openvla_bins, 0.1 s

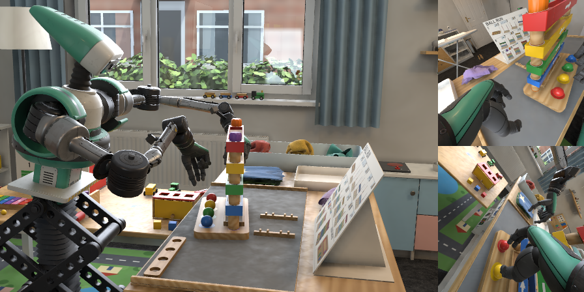R -72 109 1718, 24 97 11, 28 -18 94, 48, tips 15 15 125, 24 79 126, 7 78 126, -10 40 66, -21 39 60. L 55 61 1918, -25 96 -14, -81 -12 57, 32, tips 14 -14 124, 15 -80 125, 6 -44 74, -10 -40 66, -21 -39 59. Base. Camera 549, 1 -98 -19

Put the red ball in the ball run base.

127 129 124 127 130 129 146 128 124 128 128 132 128 128 132 128 128 128 128 128 128 128 127 126 129 128 128 128 102 128 133 128 128 123 128 128 128 128 128 128 128 128 128 128 128 128 128
